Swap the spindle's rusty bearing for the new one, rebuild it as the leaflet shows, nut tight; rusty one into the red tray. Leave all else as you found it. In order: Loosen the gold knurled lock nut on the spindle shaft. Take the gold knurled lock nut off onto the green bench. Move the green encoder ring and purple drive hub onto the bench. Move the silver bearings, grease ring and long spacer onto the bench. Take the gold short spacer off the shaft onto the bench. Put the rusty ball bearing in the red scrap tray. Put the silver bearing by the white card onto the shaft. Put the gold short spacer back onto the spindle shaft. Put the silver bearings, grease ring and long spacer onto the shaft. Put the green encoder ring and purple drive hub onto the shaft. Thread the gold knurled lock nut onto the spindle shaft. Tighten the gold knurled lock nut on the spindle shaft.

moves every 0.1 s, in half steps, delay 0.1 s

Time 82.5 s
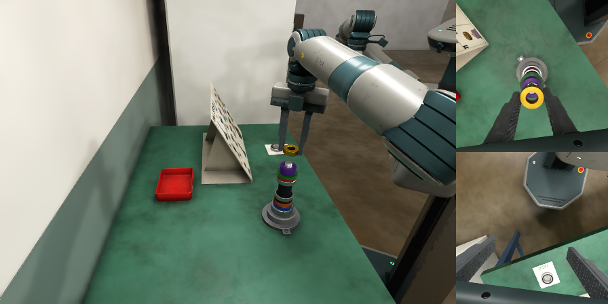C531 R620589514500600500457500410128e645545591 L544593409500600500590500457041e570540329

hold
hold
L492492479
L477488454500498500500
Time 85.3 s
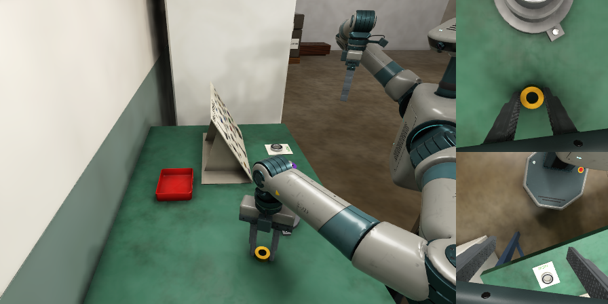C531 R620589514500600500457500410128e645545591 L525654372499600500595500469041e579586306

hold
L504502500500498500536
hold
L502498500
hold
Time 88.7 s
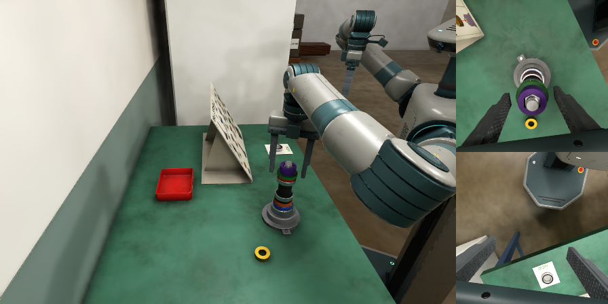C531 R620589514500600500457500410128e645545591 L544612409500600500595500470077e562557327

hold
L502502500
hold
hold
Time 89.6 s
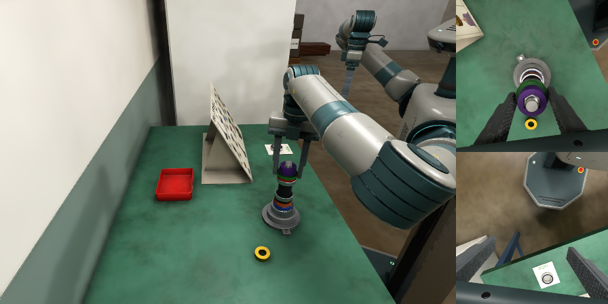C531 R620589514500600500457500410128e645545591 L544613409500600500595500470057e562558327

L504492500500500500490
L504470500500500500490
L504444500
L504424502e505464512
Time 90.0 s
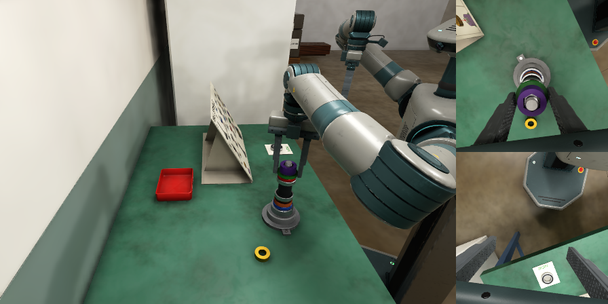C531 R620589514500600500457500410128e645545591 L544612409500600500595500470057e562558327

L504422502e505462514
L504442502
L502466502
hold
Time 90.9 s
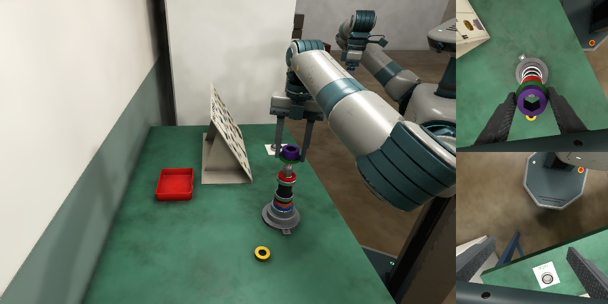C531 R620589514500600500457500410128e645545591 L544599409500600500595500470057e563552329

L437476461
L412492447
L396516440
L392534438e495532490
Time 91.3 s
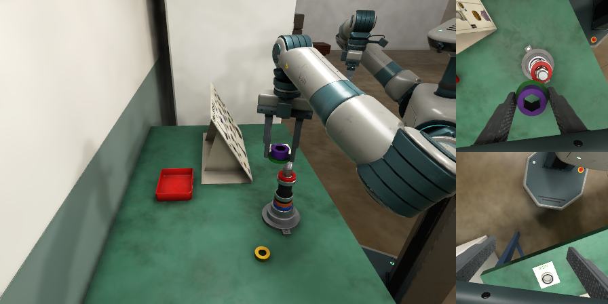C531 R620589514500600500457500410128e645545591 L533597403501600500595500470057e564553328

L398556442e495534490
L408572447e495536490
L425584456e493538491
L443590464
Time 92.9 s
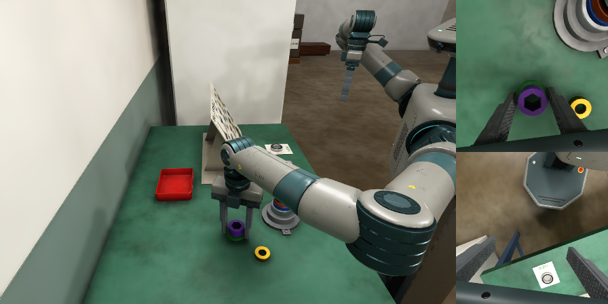C531 R620589514500600500457500410128e645545591 L507652388500600500595500470057e561576322

L504518502
hold
hold
hold
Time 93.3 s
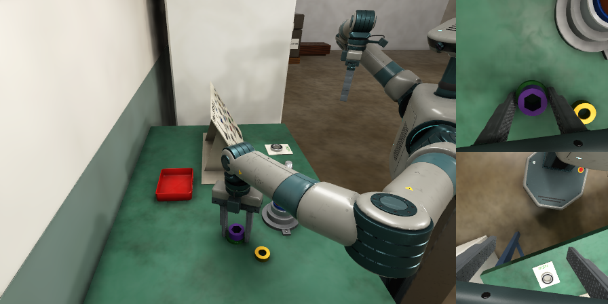C531 R620589514500600500457500410128e645545591 L508655389500600500595500470057e561577322

L502498500500500500520
L502496500
hold
hold
L502492502
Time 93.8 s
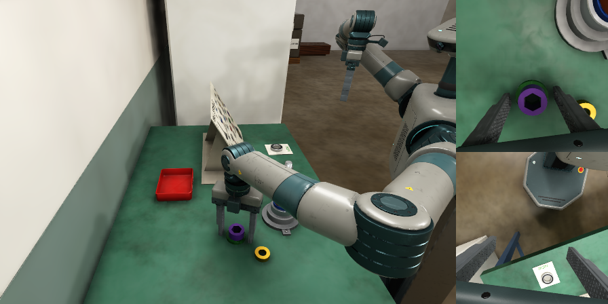C531 R620589514500600500457500410128e645545591 L508655388500600500595500470077e561577322

L502464502
L502430502
L504396500e506466500
L506378500e504456506
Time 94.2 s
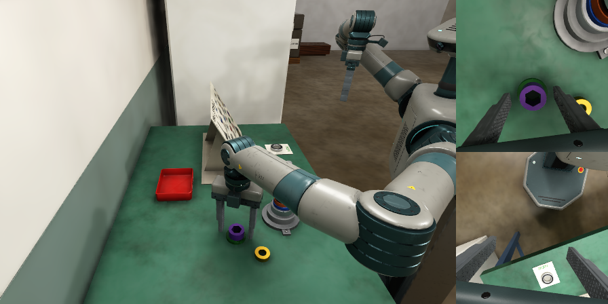C531 R620589514500600500457500410128e645545591 L507649389500600500595500470077e561576322

L510366505
L513362509
L521362514
L533366521
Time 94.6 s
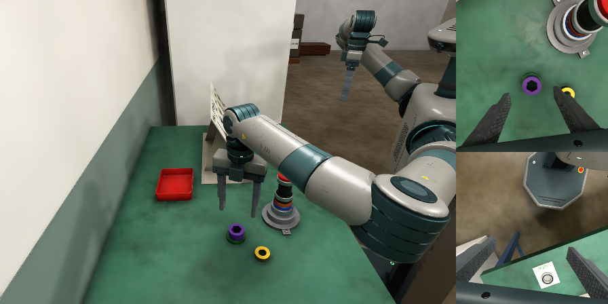C531 R620589514500600500457500410128e645545591 L509628389500600500595500470077e562569323

L552376530
L569388537e503450516
L587406547e505450514
L598420554
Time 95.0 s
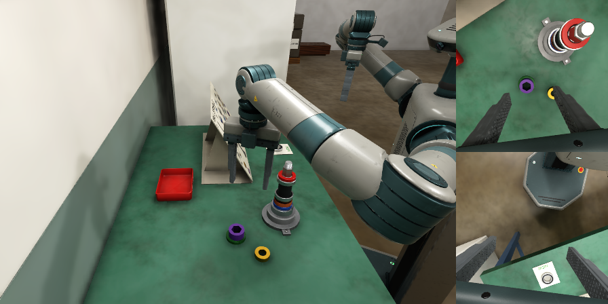C531 R620589514500600500457500410128e645545591 L517608394499600500595501470077e563562325

L610442560
L614462563
L608492560
L594520553
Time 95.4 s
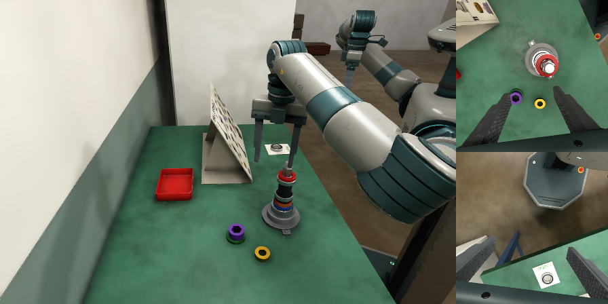C531 R620589514500600500457500410128e645545591 L534599403499600499595501470077e563555327

L565558537e494504506
L537590521e492524497
L515610507e493538489
L506616500
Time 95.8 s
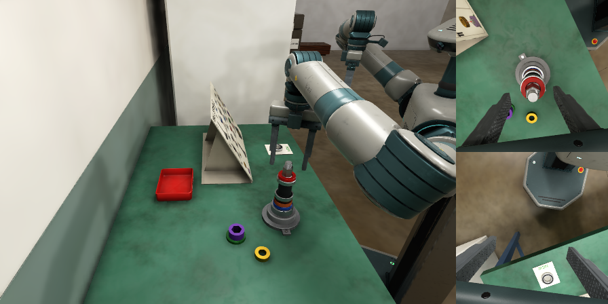C531 R620589514500600500457500410128e645545591 L543606409499600499595501470077e563554328

L504604500
L504590500
L504566500
L502548500
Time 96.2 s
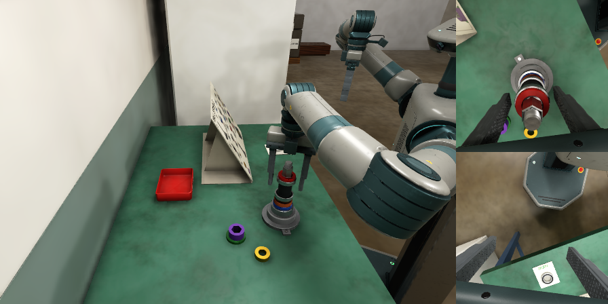C531 R620589514500600500457500410128e645545591 L544624409500600499595500470077e561561326

L502534502
L502528500
L502518502
hold
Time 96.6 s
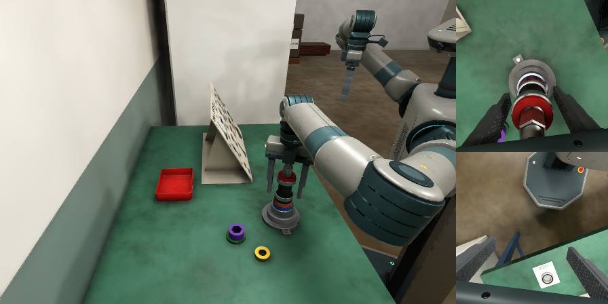C531 R620589514500600500457500410128e645545591 L544631409500600500595500470077e561565326

hold
L502498500
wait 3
L502498500500500500460
L502498500500500500460
L504498500500500500460
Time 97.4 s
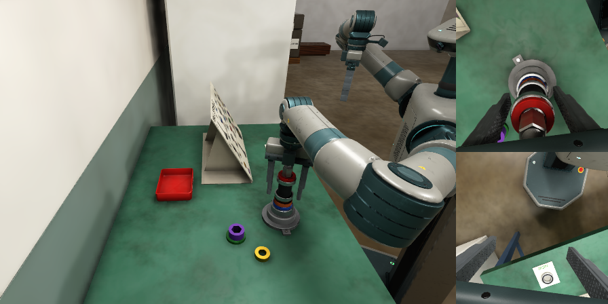C531 R620589514500600500457500410128e645545591 L544632409500600500595500470069e560565326

L502498500500500502490
L502494500500500502490
L502472500500500500490
L502442500
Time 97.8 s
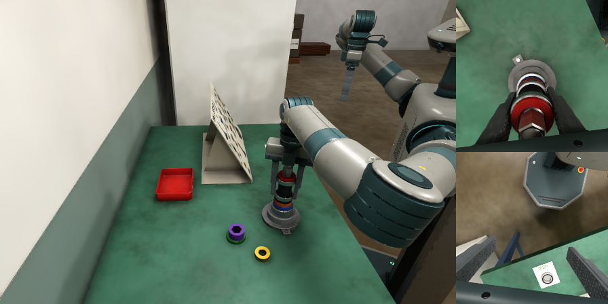C531 R620589514500600500457500410128e645545591 L544632409500600500595500470054e561565326

L502410500e508462507
L504388500e509452509
L504376498e511446511
L504372498
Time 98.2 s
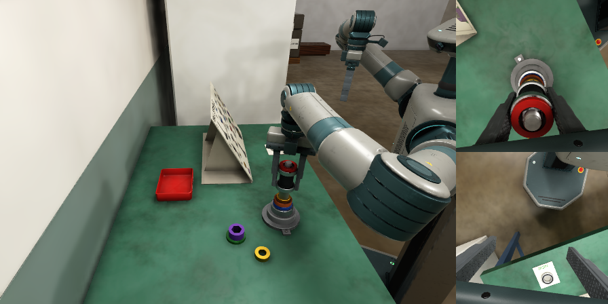C531 R620589514500600500457500410128e645545591 L544622409500600500595500470054e562561326

L504386498
L504404500
L504436502
L504464502
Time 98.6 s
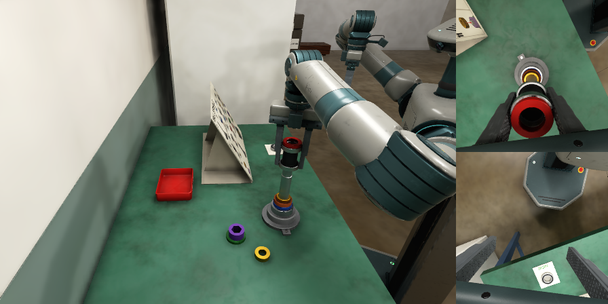C531 R620589514500600500457500410128e645545591 L544603408500600500595500470054e563554328

hold
hold
hold
L486482503
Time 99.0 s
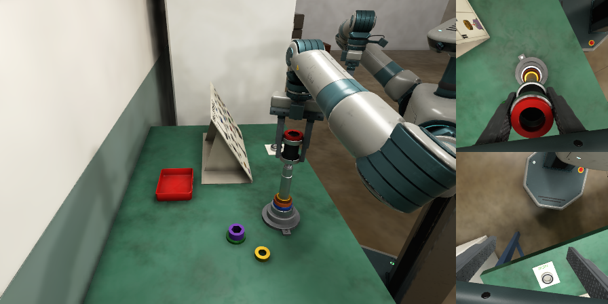C531 R620589514500600500457500410128e645545591 L544599409500600500595500470054e563552329

L464470503
L427474507
L397490508
L379516511e467498542
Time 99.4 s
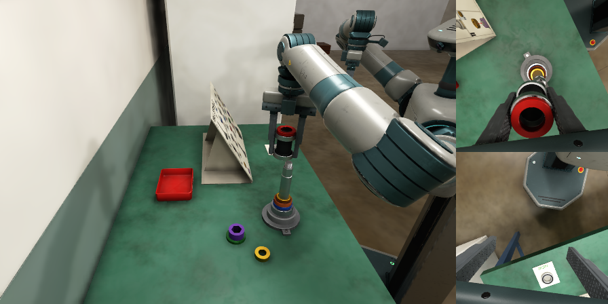C531 R620589514500600500457500410128e645545591 L537596409501600500595499470054e562551331

L375534511
L385554511
L397568508
L417580510
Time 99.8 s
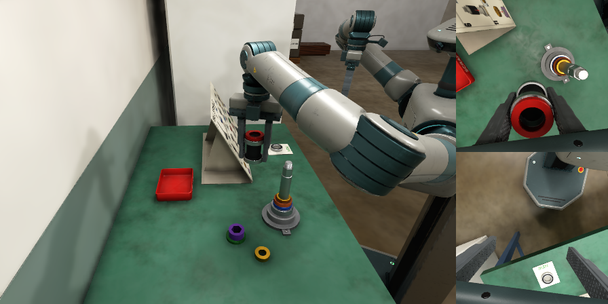C531 R620589514500600500457500410128e645545591 L517603411501600500595499470054e557552337

L433586507
L453592508e477534514
L467596506e481534509
L478602504e484538505
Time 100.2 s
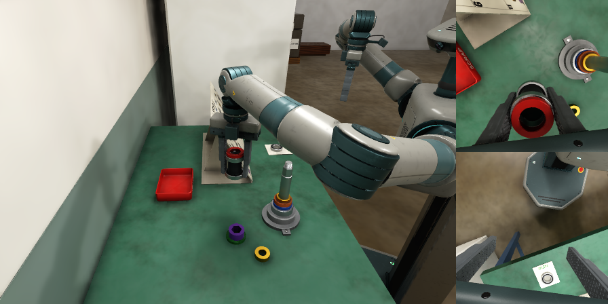C531 R620589514500600500457500410128e645545591 L505617412501600500595499470054e552557341

L486606501e486542501
L492606499e488542499
L498604498e488544499
L502596500e490538499
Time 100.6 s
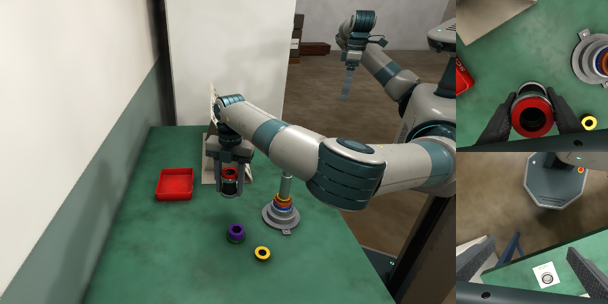C531 R620589514500600500457500410128e645545591 L502635413500600500595500470054e549563341

L504584502e490534503
L504564502e492526503
L504544502e494518504
L504530500e496514502
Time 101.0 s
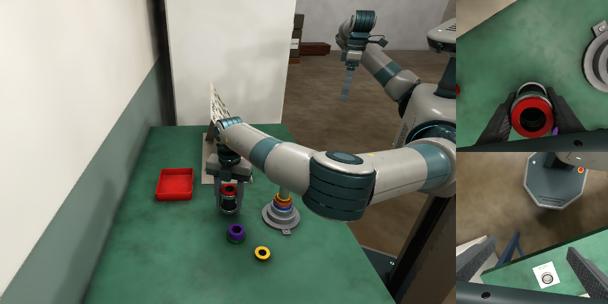C531 R620589514500600500457500410128e645545591 L502650413500600500595500470054e548569341

L504522500e496510504
L504514500e496508504
Le496504506
L502498500
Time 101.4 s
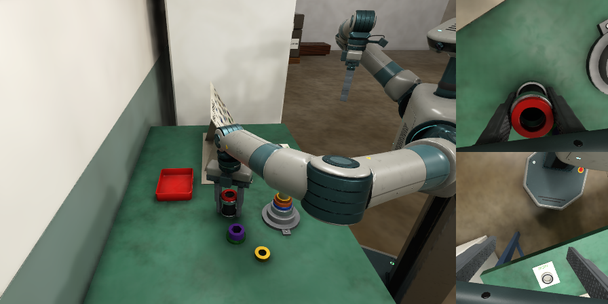C531 R620589514500600500457500410128e645545591 L503654412500600500595500470054e548571341

hold
hold
L502498500500502502514
L502498500500502502510
L502496500
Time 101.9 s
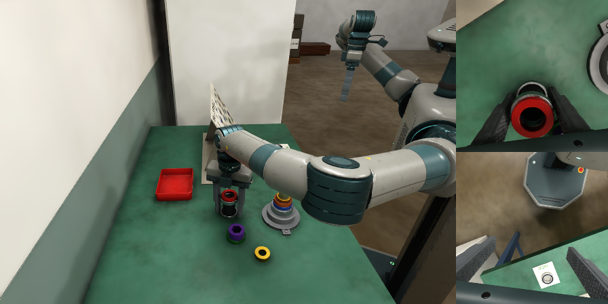C531 R620589514500600500457500410128e645545591 L502654412500600500595500469066e548572341

L502496500500500500500
L502492500
L502464500
L504428500
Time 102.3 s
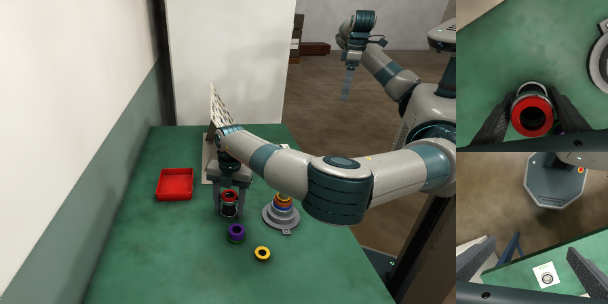C531 R620589514500600500457500410128e645545591 L502654412500600500595500469064e548572341

L504394500e508456505
L504374502
L506366502504500498500
L512364503512500495500
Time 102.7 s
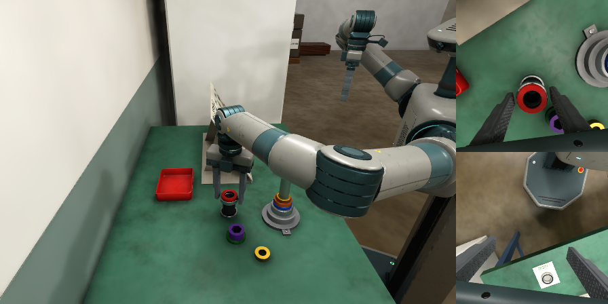C531 R620589514500600500457500410128e645545591 L503637412499600500595501469064e549566340

L526364502519500493500
L540368501521500494500e528470474
L560374501523500494500e535474465
L578384498525500492500
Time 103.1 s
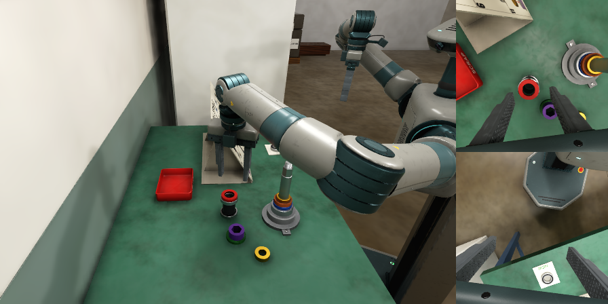C531 R620589514500600500457500410128e645545591 L506616413502599510595501469064e553561337

L601402496525500492500
L617420495525500490500
L631442494525500492500
L635460492523500492500
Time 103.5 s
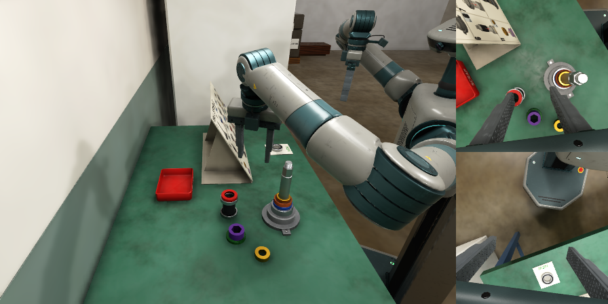C531 R620589514500600500457500410128e645545591 L522600412506597524595501470064e560560328

L627488492521500492500
L611518492519502491500
L574562498e538552453
L538596501508500495500e529550464
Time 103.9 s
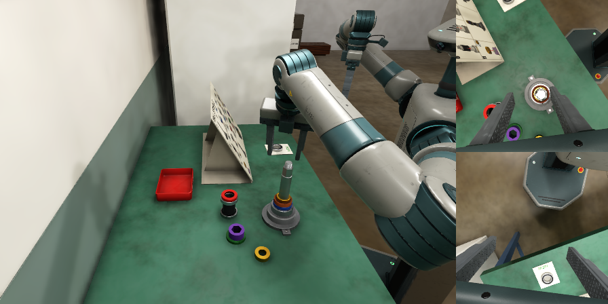C531 R620589514500600500457500410128e645545591 L542599410510593535595501470064e569566317

L514618503
L504624502
L504616502
L504602500
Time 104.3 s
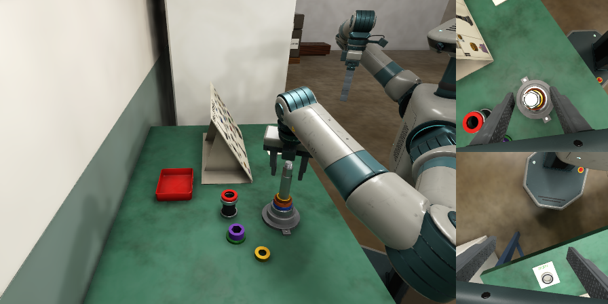C531 R620589514500600500457500410128e645546591 L544617411512592537595500470064e573575312

L504576500
L504554500
L502538500
L502530500
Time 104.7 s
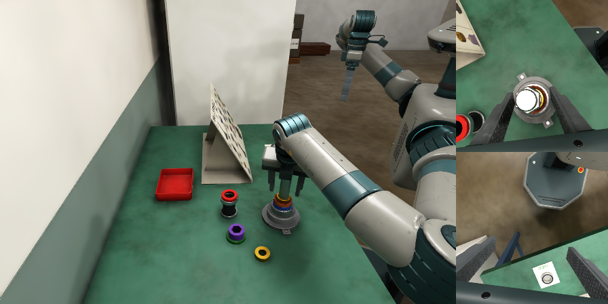C531 R620589514500600500457500410128e645546591 L544630411512592537595500470064e574580310

L502520500
L502510500
hold
hold
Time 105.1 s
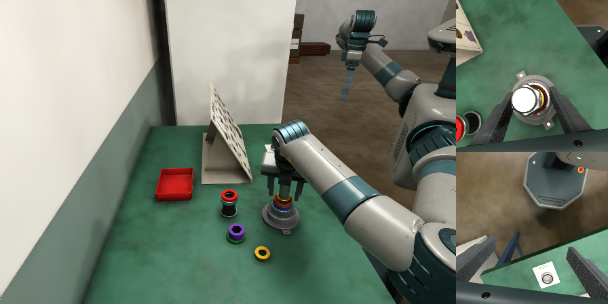C531 R620589514500600500457500410128e645546591 L544634410512592537595500470064e575581310

hold
L502498500500500500460
L502498500500500500460
L502498500500500500460
L504498500500500500490
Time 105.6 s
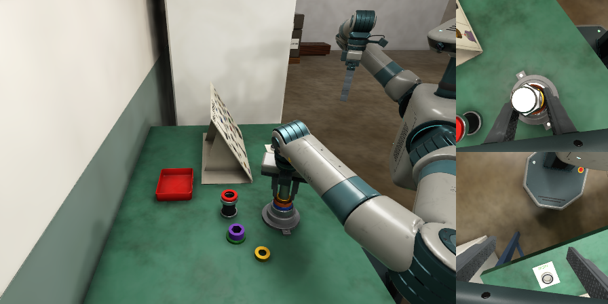C531 R620589514500600500457500410128e645546591 L544634410512592537595500470041e575581310

L502492500500500500490
L502468500500502500490
L500438500
L500404500
L502382502e487454517
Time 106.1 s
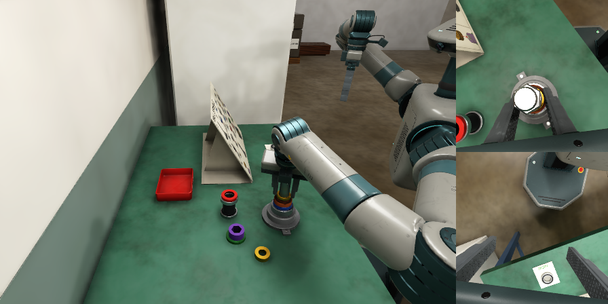C531 R620589514500600500457500410128e645546591 L544630410512592537595500469041e574580310

L502368502
L502366502
L502378502
L504398502
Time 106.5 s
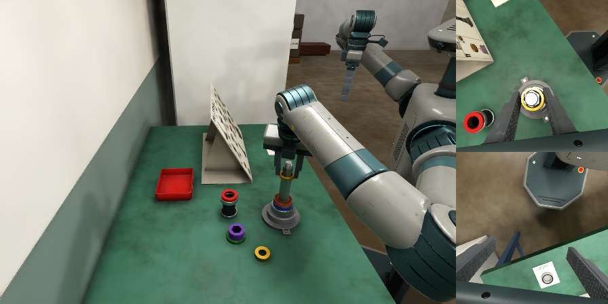C531 R620589514500600500457500410128e645545591 L544611410512592537595500469041e573573312

L504432500
L504464500
hold
hold
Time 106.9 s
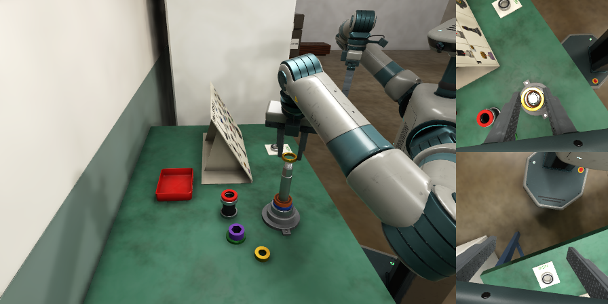C531 R620589514500600500457500410128e645545591 L544598410512592537595500469041e571568315

hold
L509482483
L519472461
L530472426500498502500
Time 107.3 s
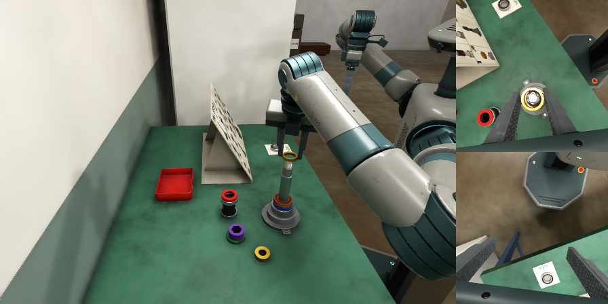C531 R620589514500600500457500410128e645545591 L544597410512592537595500469041e571568315

L540490401
L545514383
L545534379
L543556385
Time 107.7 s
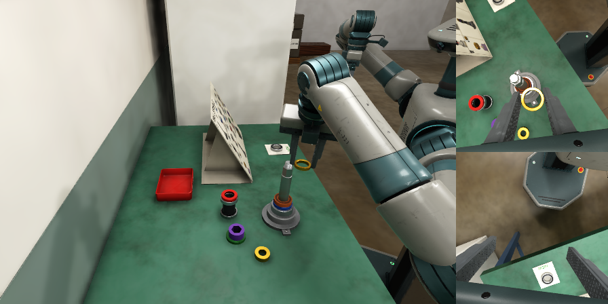C531 R620589514500600500457500410128e645545591 L550596393511592538595501470041e579576307

L538572395
L533586414e575596464
L527594430
L520598449
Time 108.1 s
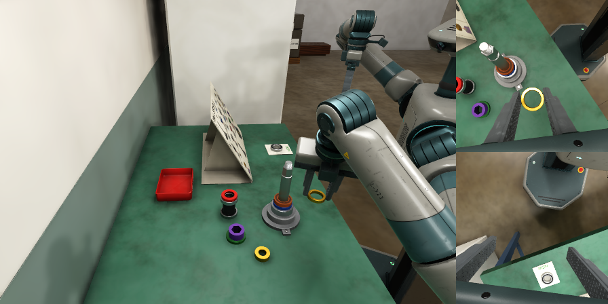C531 R620589514500600500457500410128e645546591 L555608377511592538595501470041e592592299

L515602463
L514608477e557560488
L511610487e555556490
L509612493e546550495
